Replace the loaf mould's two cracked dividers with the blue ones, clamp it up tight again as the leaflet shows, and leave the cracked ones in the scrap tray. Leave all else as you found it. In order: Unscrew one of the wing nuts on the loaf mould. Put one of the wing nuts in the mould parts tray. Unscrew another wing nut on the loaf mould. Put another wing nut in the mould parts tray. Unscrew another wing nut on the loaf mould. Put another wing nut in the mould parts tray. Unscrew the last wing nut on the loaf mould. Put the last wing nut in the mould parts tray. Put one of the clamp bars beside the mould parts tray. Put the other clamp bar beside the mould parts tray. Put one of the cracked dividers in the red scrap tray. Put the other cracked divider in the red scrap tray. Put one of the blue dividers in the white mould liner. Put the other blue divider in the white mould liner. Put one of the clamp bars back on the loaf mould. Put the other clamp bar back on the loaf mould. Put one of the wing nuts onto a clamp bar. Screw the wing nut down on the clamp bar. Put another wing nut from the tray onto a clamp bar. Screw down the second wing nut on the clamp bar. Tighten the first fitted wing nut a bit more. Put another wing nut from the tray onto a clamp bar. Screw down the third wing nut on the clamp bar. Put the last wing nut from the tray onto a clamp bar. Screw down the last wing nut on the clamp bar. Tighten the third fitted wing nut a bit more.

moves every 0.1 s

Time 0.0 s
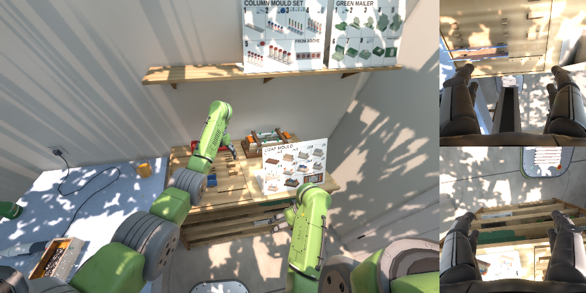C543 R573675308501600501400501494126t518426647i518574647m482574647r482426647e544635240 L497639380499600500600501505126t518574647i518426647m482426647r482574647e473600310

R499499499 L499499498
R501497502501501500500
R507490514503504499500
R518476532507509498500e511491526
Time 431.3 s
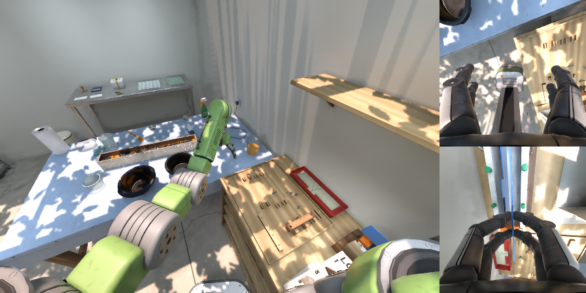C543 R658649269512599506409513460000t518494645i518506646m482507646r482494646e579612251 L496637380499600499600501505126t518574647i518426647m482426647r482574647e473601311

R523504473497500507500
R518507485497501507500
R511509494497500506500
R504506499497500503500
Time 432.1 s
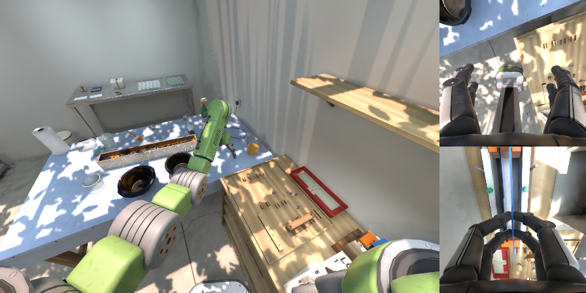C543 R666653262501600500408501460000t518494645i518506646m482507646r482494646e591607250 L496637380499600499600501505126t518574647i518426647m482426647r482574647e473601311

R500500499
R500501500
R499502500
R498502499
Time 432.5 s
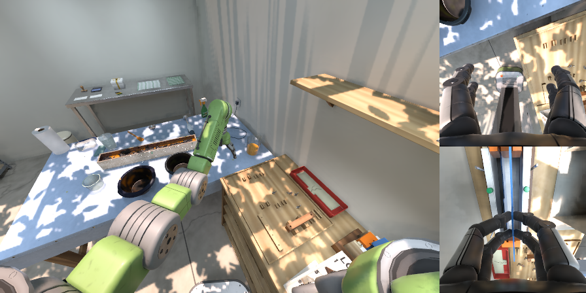C543 R666654262501600500408501460000t518494645i518506646m482507646r482494646e591607251 L496637380499600499600501505126t518574647i518426647m482426647r482574647e472601311

R498501499
R499501499
R499501498
R499502498
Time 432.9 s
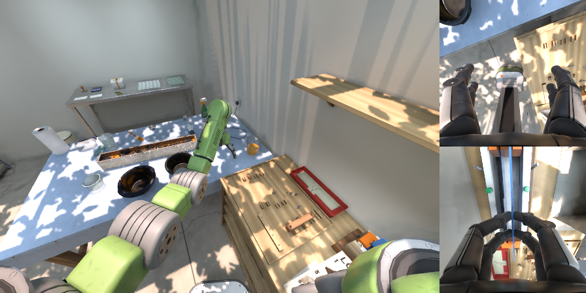C543 R666655262501600500408501460000t518494645i518506646m482507646r482494646e591608250 L496637380499600499600501505126t518574647i518426647m482426647r482574647e473601311

R499502499
R499502499
R498502499
R498503499
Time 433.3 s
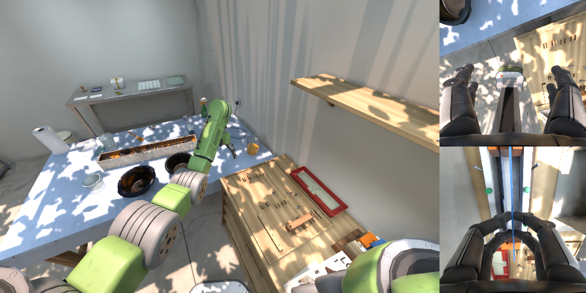C543 R666656262501600500408501460000t518494645i518506646m482507646r482494646e591609250 L496637380499600499600501505126t518574647i518426647m482426647r482574647e472601311

R498503499
R499503499
R499504498
R499505498i499477487m499476487r499524487
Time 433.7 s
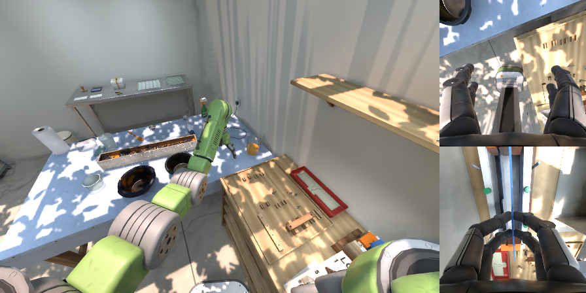C543 R666658262501600500408501460000t518494645i518506646m482507646r482494646e591610250 L496637380499600499600501505126t518574647i518426647m482426647r482574647e472601311

R499505498i499477487m499476487r499524487
R499505499i499477487m499476487r499524487
R499504499i499477487m499476487r499524486
R499504499
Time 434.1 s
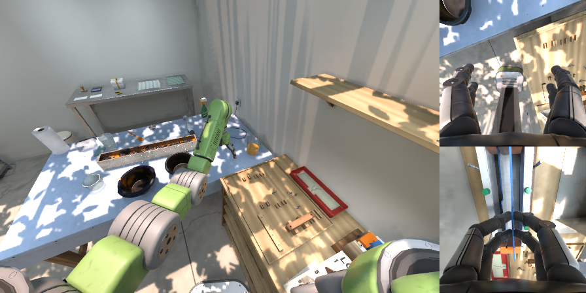C543 R666661262501600500408501460000t518494645i518506646m482507646r482494646e590612250 L496637380499600499600501505126t518574647i518426647m482426647r482574647e472601311

R499505499i499476487m499476487r499524486
R499505500i499477487m499476487r499524486
R499505500t501516492i499477487m499476487r499524487
R499504499i499477487m499476487r499524487
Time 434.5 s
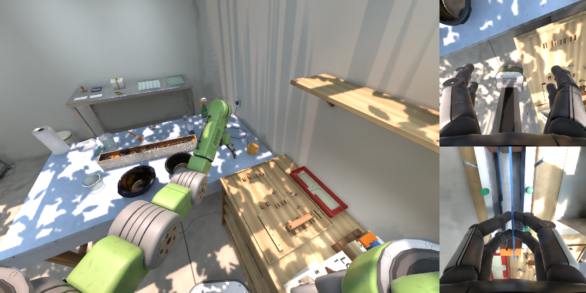C543 R666663262501600500408501460000t519494645i518506646m482507646r482494646e590613250 L496637380499600499600501505126t518574647i518426647m482426647r482574647e472601311

R498504498i499477487m499476487r499524487
R498505498i499477486m499476486r499524486
R499505499i499476487m499476487r499525486
R499505499i499476487m499476487r499525486
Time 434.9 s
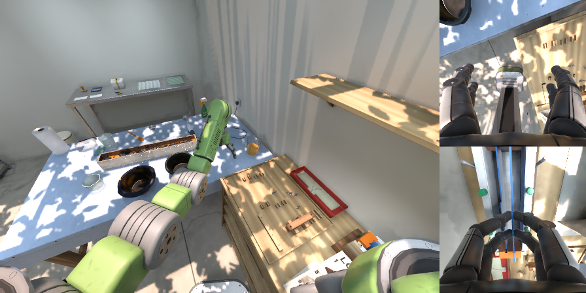C543 R666666262500600500408501460000t519494645i518506646m482507646r482494646e590614250 L496637380499600499600501505126t518574647i518426647m482426647r482574647e472601311

R499504499
R499505499
R499505499
R499505499
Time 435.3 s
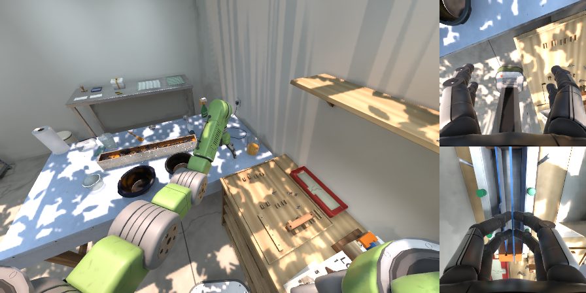C543 R666668262500600500408501460000t519494645i518507646m482507646r482494646e590615250 L496637380499600499600501505126t518574647i518426647m482426647r482574647e472601311

R499504499
R499504499
R499504499
R499505499
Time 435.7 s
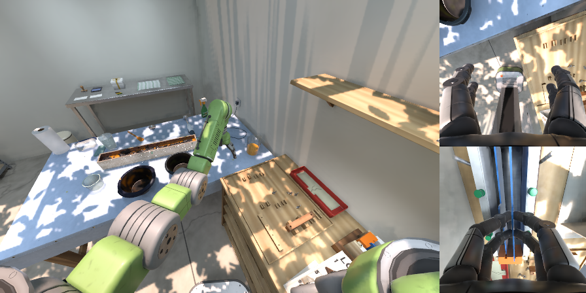C543 R666671262500600500408501460000t519494645i518506646m482507646r482494646e590617250 L496637380499600499600501505126t518574647i518426647m482426647r482574647e472601311

R499504499
R498504499
R498505499
R499505499
